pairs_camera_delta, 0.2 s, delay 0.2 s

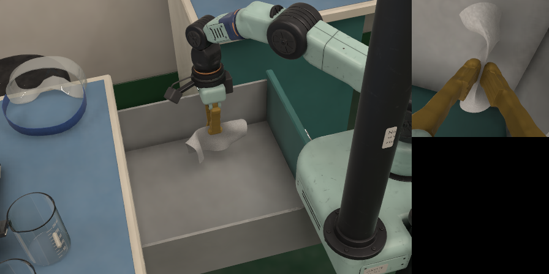R 17 -24 1125, 9 77 63, -23 -60 77, 2. Camera 889, -7 -70 -71

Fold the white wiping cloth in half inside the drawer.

position x=+0 y=+0 z=+5 rotation rx=-4.8 ry=+1.3 rz=-0.7 grip=+3
